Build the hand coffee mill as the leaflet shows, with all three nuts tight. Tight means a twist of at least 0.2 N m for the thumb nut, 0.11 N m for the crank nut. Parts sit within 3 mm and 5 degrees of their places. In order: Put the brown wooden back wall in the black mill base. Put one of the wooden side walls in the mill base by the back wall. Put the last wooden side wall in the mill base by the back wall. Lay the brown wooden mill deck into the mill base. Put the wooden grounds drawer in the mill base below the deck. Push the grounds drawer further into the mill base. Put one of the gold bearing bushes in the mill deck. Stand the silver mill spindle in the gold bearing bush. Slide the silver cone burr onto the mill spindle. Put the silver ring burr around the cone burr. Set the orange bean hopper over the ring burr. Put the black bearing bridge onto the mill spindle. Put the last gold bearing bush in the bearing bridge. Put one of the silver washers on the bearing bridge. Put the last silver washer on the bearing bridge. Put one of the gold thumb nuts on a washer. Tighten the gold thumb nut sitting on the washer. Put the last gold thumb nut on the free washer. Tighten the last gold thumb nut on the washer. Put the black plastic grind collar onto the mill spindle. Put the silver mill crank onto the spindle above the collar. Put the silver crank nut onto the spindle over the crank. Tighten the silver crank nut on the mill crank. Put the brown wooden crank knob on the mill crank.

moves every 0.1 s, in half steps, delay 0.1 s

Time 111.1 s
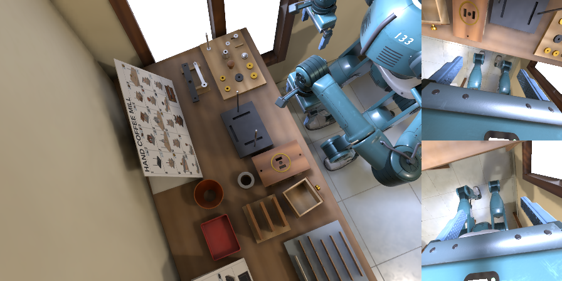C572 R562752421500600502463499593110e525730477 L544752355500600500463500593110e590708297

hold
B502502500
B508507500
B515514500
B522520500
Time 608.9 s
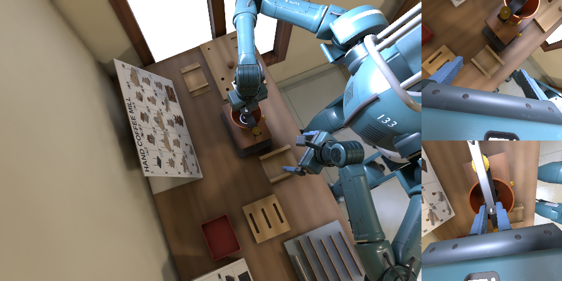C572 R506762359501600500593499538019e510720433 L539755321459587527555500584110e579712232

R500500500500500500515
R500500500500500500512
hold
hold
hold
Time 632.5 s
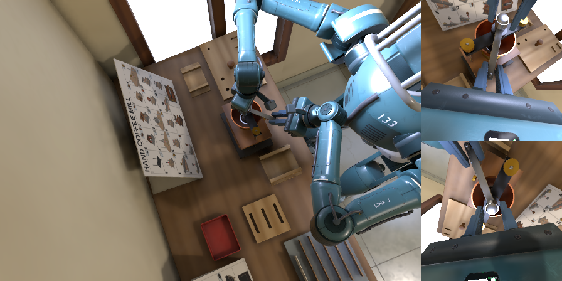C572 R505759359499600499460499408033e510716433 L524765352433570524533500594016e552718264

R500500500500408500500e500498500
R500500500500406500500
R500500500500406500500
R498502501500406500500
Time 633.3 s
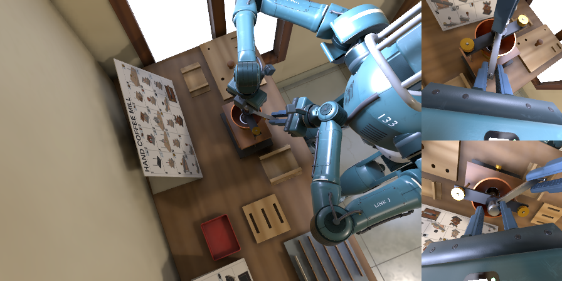C572 R505759359501600499584499446033e510719433 L524765352433570524533500594016e551718264

R499500498500406500500e500500500
R500500500500406500500e501498502
R500500500500408500500
R500500500500406500500
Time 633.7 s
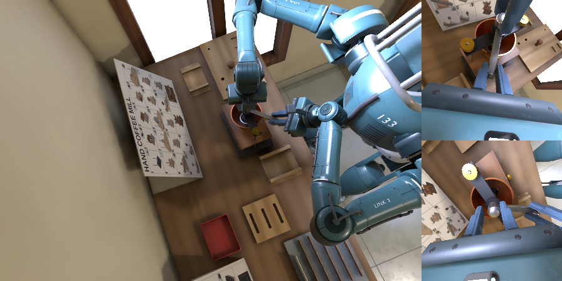C572 R505759359501600500599499514033e510719433 L524765352433570524533500594016e552718264

R500500500500406500500
R500500500500406500500
R501500497500406500500
R502500499500408500500
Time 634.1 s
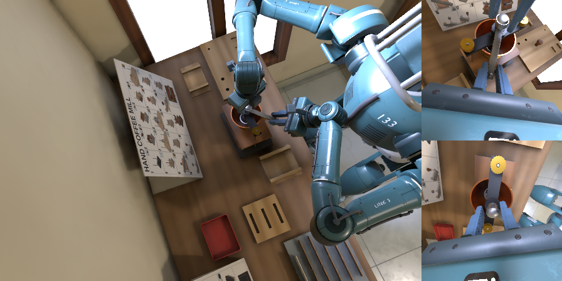C572 R505759359501600500566499575033e510721432 L524765352433570524533500594016e552718264

R500500500500408500500e500500500
R498500501500406500500e501498502
R498500501500406500500
R501500502500406500500
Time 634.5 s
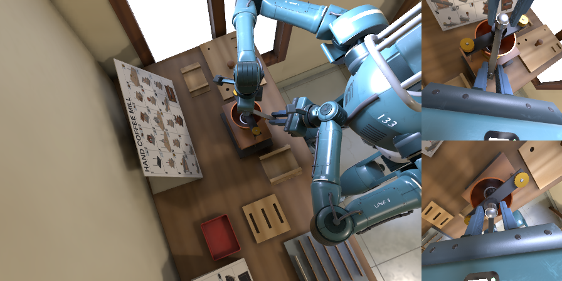C572 R505759360500600501501499600033e510721432 L524765352433570524533500594016e552718264

R501500502500406500500
R501500502500406500500
R502500499502406499500
R502500499500416500500
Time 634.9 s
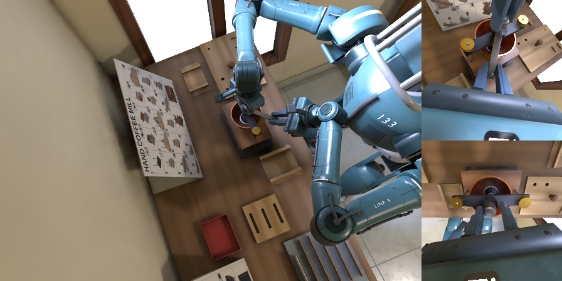C572 R505759360500600501436499577033e510723432 L524765352433570524533500594016e552718264

R500500500500432500500e500496500
R498500501500456500500
R499500498500480500500
R500500500
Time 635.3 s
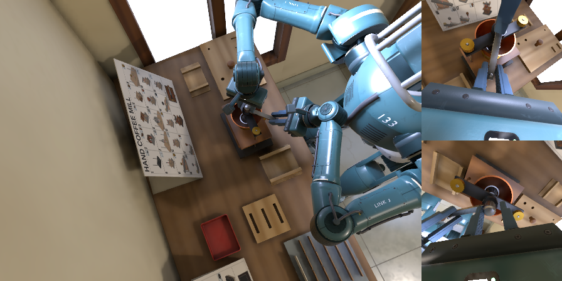C572 R505758360500600501409499542033e509723432 L524765352433570524533500594016e552718264

hold
hold
R500500500500502500496
hold
R500500500500500500496
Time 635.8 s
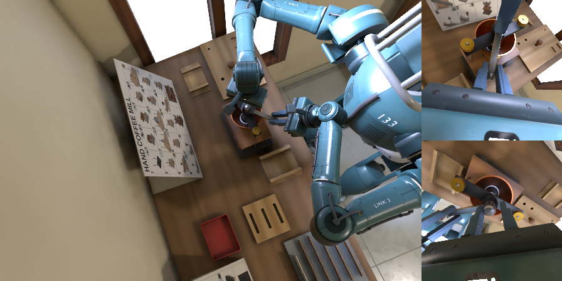C572 R505758360500600501409499542032e509723432 L524765352433570524533500594016e552718264

R500500500500500500496
R500500500500500500496
R500500500500500500496
hold
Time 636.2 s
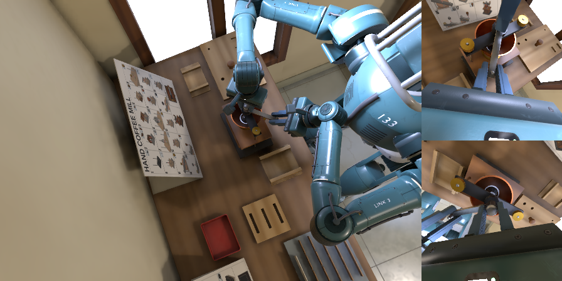C572 R505758360500600501409499542024e509723432 L524765352433570524533500594016e552718264

R500500500500500500496
hold
R500500500500500500505
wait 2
R500500500500514500500
R498500501500532500500
R498500501500550500500
R500500500500564500500e504476507
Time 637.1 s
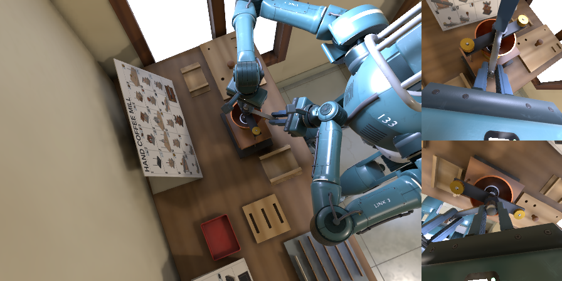C572 R505758360500600501415499552023e509723432 L524765352433570524533500594016e552718264

R500500500501570502500e503474505
R498502501500572500500e502490503
R498500501500572500500e501494502
R498500501500572500500
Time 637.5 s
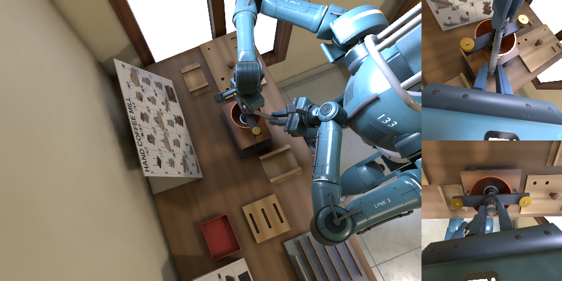C572 R505758360500600501451499587023e510720433 L524765352433570524533500594016e552718264

R498500501500570500500
R498500501500572500500
R498500501500572500500
R498500501501572502500
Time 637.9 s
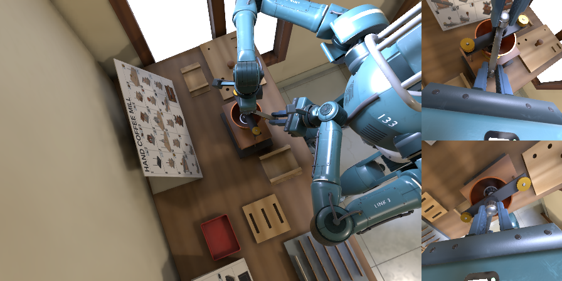C572 R505758360501600501503499600023e510719433 L524765352433570524533500594016e552718264

R498500501501572502500
R498500501500570500500e502490503
R498500501500570500500
R498500501500572500500
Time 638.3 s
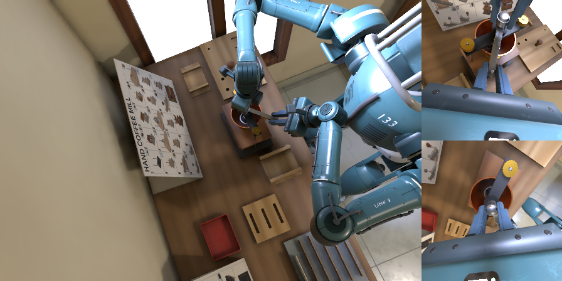C572 R505758359502600500553499585023e510718433 L524765352433570524533500594016e552718264

R499500503500572500500
R501500502501572502500
R501500502503572501500
R501500502502572499500
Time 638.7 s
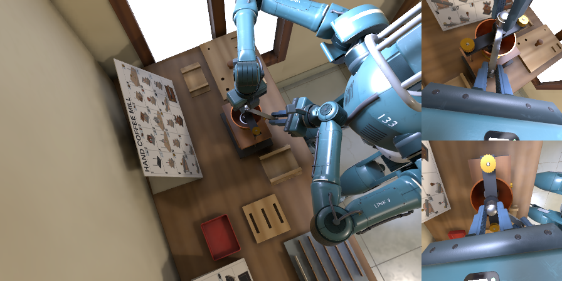C572 R506758359501600499589499545023e510717433 L524765352433570524533500594016e552718264

R499500503500570500500
R499500503500570500500e503490505
R499500503502572499500
R499500503502572499500
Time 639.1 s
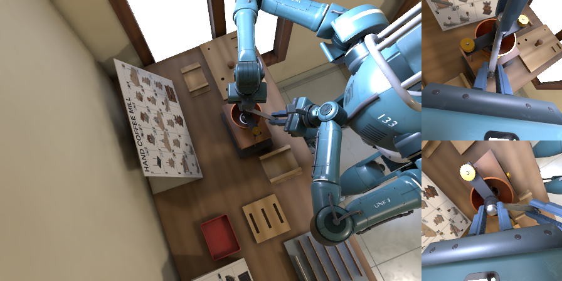C572 R505758359501600499600499493023e510716433 L524765352433570524533500594016e552718264

R500500500500570500500 L500500500
R500500500500572500500
R500500500500572500500
R500500500500572500500
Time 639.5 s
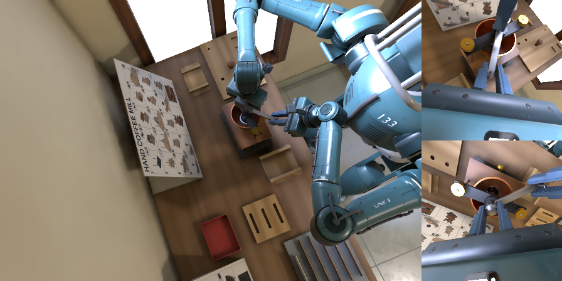C572 R505759359500600498582499442023e511715433 L524765352433570524533500594016e552718264

R501500502502570499500e502490499
R501500502502570499500e502488499
R500500500500570500500
R500500500500572500500
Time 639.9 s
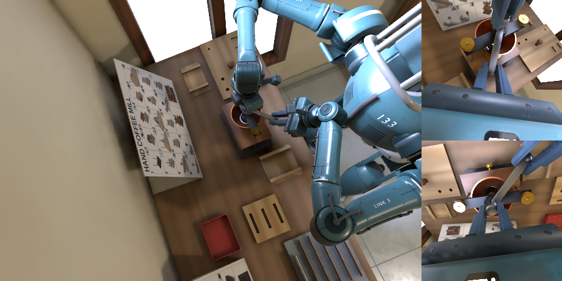C572 R505759359500600499540499409023e511714433 L525765352433570524533500594016e552719264

R500500500500572500500
R500500500500572500500
R500500500500570500500
R500498500500572500500
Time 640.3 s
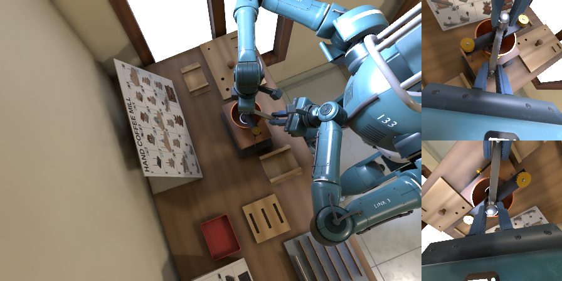C572 R505759359499600499488499401023e511713434 L524765352433570524533500594016e552718264

R500498500500572500500
R500500500500570500500e503488501
R500500500500570500500
R500500500500570500500
